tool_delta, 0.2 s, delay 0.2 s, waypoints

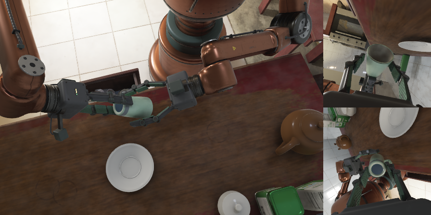R -120 675 238, 68 71 17, -69 71 -18, 57. L -82 716 247, -93 29 -23, 24 0 -97, 86. Camera 1218, 0 95 33, 100 0 0

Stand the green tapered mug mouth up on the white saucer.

R500499499499500500490 L500500500499501500460
